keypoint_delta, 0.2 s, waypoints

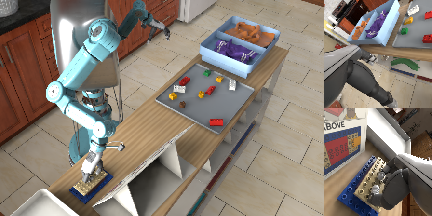R -247 1105 700, 1 100 1, -60 1 -80, 8, tips 17 29 105, 18 60 105, 6 44 74. L 6 965 1510, 0 100 0, -94 0 -33, 96, tips 15 12 123, 21 -106 124, 4 -106 125. Base. Camera 1915, 2 71 71, 100 -3 0

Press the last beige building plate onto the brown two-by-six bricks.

R498518501498499499504499506t500503499i500498501m500500497 L500500499501500500501500500 B500500500
